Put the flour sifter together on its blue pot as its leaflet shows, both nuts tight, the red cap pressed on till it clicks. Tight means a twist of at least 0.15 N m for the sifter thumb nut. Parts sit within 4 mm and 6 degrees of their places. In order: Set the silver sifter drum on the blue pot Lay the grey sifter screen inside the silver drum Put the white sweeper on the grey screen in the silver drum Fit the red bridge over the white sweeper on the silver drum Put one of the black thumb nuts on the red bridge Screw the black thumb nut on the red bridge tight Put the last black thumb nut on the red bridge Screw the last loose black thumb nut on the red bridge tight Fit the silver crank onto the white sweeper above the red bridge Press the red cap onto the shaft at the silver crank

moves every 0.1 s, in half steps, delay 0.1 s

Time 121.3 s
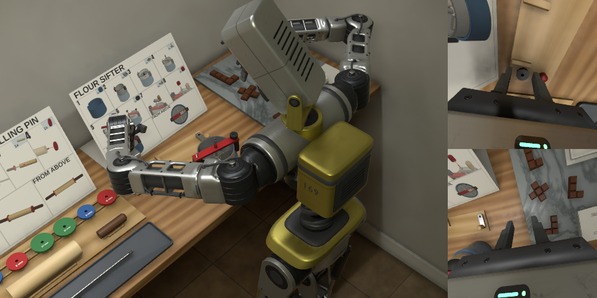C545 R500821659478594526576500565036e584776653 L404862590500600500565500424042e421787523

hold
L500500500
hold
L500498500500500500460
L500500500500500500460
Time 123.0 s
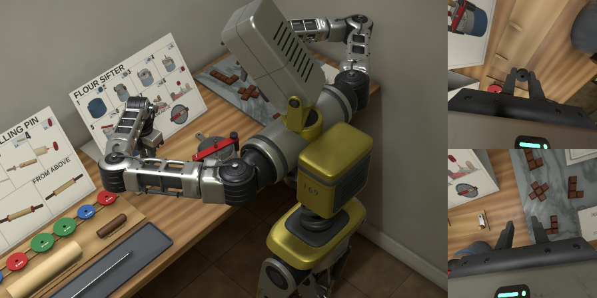C545 R500821659478594526576500565036e584777653 L426839587499600500587501452024e417775516

L588448486499464498500
L588452486499464498500
L589458488500464500500
L585466487500466500500e505476520
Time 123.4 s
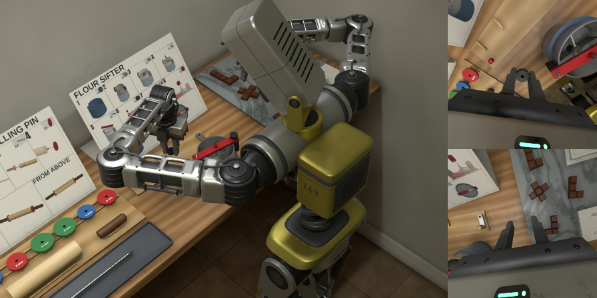C545 R500821659478594526576500565036e584777653 L443829584500600500597500474024e417772516

L576476487499470498500e508478523
L559492490499478498500
L539508493499484498500
L519512498500490500500
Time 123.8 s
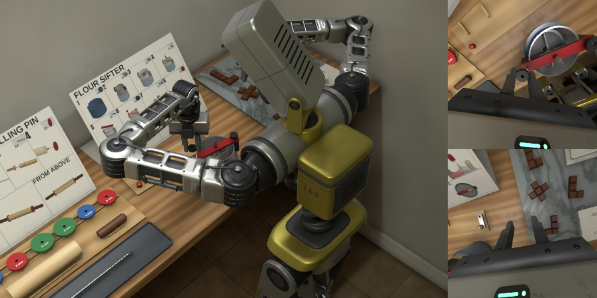C545 R500821659478594526576500565036e584778653 L458826581500600500600500494024e419768520

L506516499500496500500
hold
hold
hold
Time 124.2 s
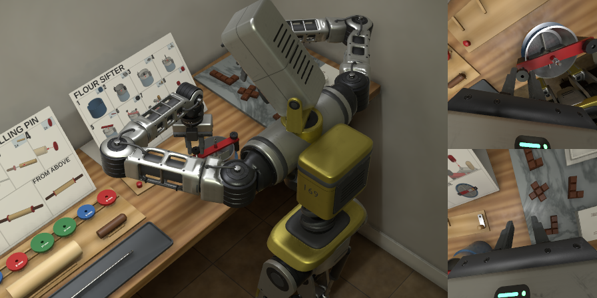C545 R500821659478594526576500565036e584778653 L459828581500600500600500497024e419769522

hold
L499502503
hold
L501506502
L501508502
L500510500
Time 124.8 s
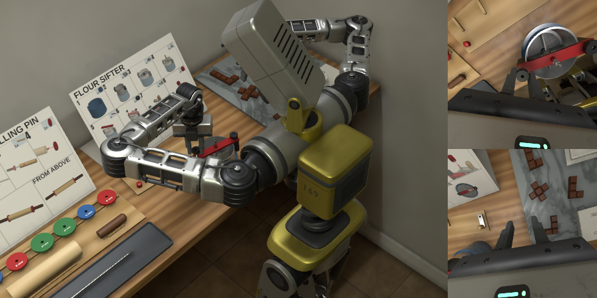C545 R500821659478594526576500565036e584778653 L459829582500600500600500497024e419769522

L500510500
L500510500
L500510500
L500508500
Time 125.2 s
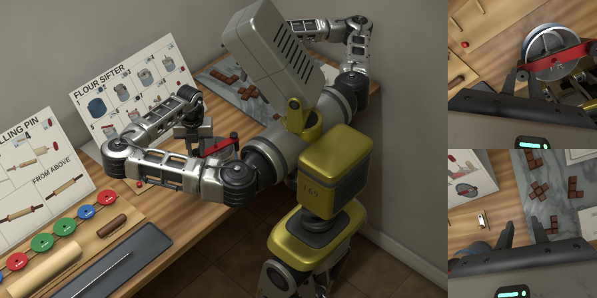C545 R500821659478594526576500565036e584778653 L459831582500600500600500497024e419770522

hold
hold
L500504500500542500500
L500504500500586500500
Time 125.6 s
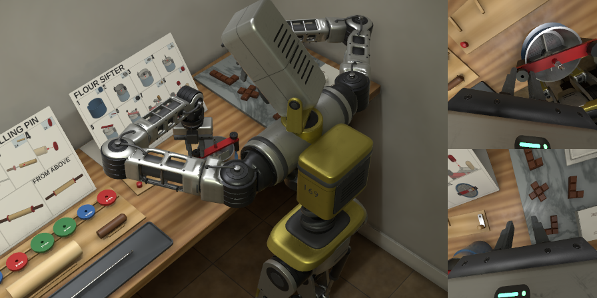C545 R500821659478594526576500565036e584778653 L459831582500600500599500484024e419771522

L500504500500602500500
L500502500500602500500
L500502500500602500500
L500502500500604500500e500500500
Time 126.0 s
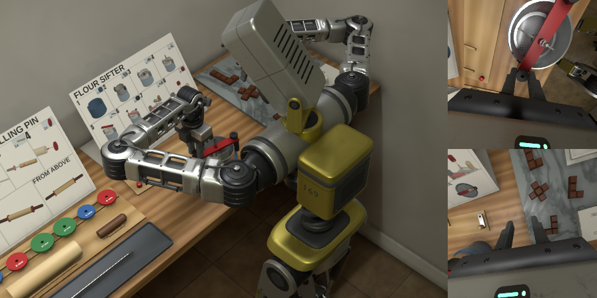C545 R500821659478594526576500565036e584778653 L459831582500600500568500426024e419771522

L500502500500604500500
L500502500500602500500
L500502500500602500500
L500502500498602501500
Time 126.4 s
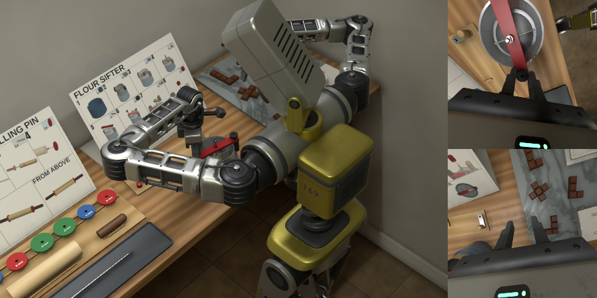C545 R500821659478594526576500565036e584777653 L459831582500600500496500400024e419772522

L500502500498602501500e502494504
L499502498500602500500
L499502498500602500500
L499502498498602501500
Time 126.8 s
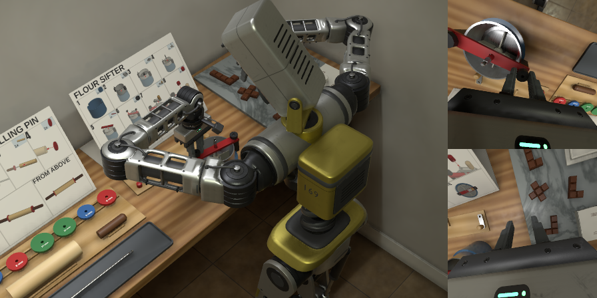C545 R500821659478594526576500565036e584778653 L459831582500600501426500432024e419771522

L499502498498602501500
L499500498498600501500
L499500498498600501500
L500500500500594500500
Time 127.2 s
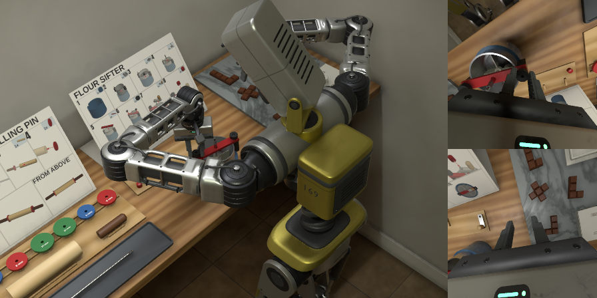C545 R500821659478594526576500565036e584778653 L459832582500600500400500503024e419772522

L498500501500560500500e500496500
hold
hold
hold
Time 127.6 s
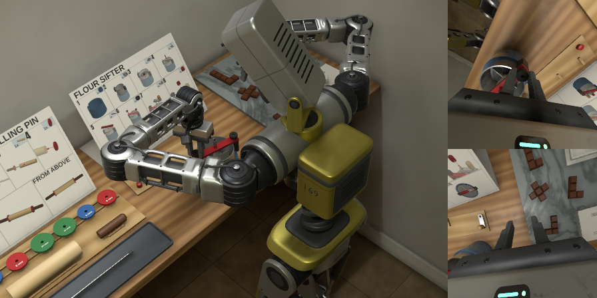C545 R500821659478594526576500565036e584777653 L459832582500600500408500538024e419772522

L500500500500500500515
L500500500500500500508
hold
hold
L500500500500492500500
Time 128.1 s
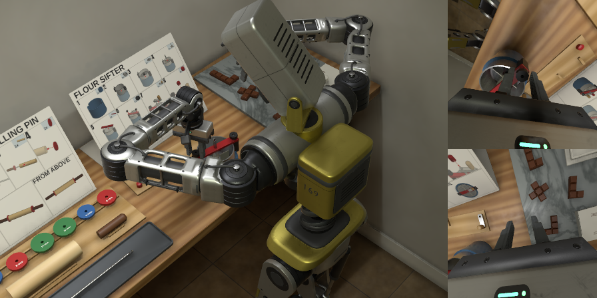C545 R500821659478594526576500565036e584777653 L459832582500600500408500538032e419772522

L500500500500454500500
L500500500500414500500
L500500500500396500500
L500500500500394500500e500496500
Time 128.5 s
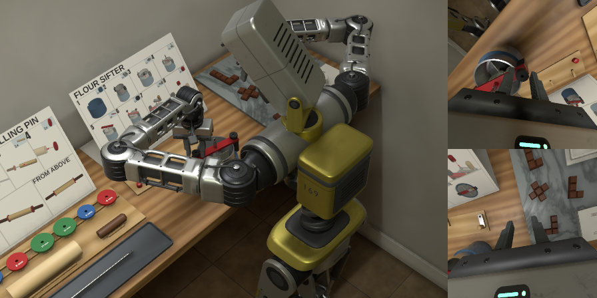C545 R500821659478594526576500565036e584777653 L459831582500600500400500505032e419772522

L500502500500394500500
L502500499500394500500
L502500499500392500500
L500500500500392500500e499494498
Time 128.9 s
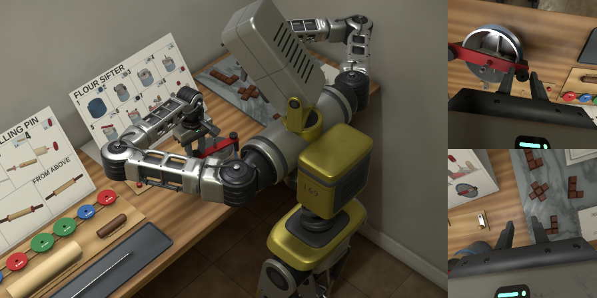C545 R500821659478594526576500565036e584777653 L459832582500600500428500431032e419772522

L500500500500392500500
L500500500500394500500
L500500500500394500500
L498500501500392500500
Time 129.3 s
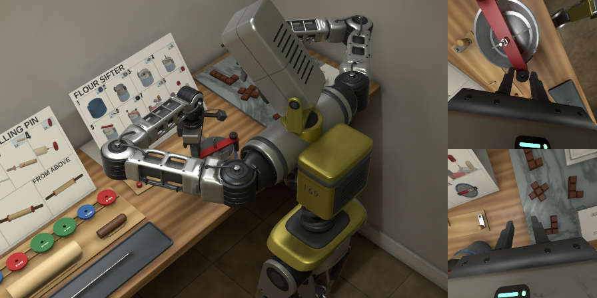C545 R500821659478594526576500565036e584777653 L459832582500600500502500400032e419772522

L498500501500392500500e499496498
L500500500500394500500
L500500500500394500500
L500500500500392500500
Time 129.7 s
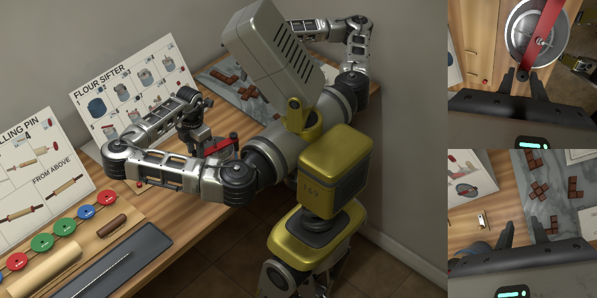C545 R500821659478594526576500565036e584777653 L459832582500600500574500433032e419771522

L500500500501392502500e499494498
L500500500501394502500
L500500500500394500500
L500500500500392500500
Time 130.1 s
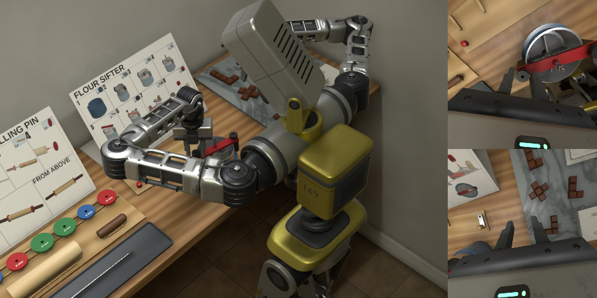C545 R500821659478594526576500565036e584778653 L459832582499600500600501509032e419771522

L500500500500392500500e499494498
L502500499500394500500
L502500499500394500500
L500500500500392500500
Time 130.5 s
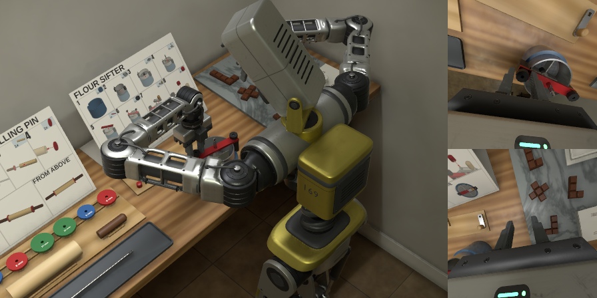C545 R500821659478594526576500565036e584778653 L459832582500600500562500579032e419770522

L500500500500392500500
L500500500500394500500e500496500
L500500500500394500500
L500500500500400500500
